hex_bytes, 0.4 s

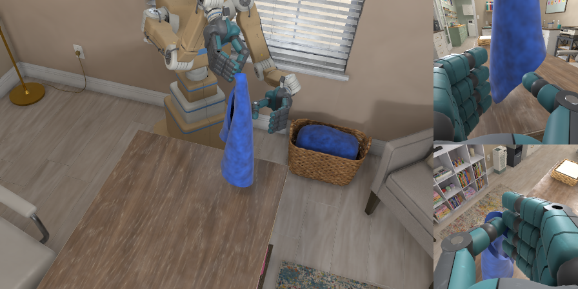R 53 811 1084, 28 46 -84, -95 -1 -32, 0, tips 0 -12 179, 43 5 183, 14 5 183, -14 5 183, -43 5 183. L 198 1162 1224, -51 -3 -86, -86 0 51, 51, tips 0 40 180, 43 -37 184, 14 -37 184, -14 -37 184, -43 -37 184. Camera 2145, 0 73 68, 100 0 0

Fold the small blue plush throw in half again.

7D57E47C67AA6D3A81FFC8008008008008008008008008008008008008008008008007FC7FC800800800AB5800800800800800800800800800800800800800800800
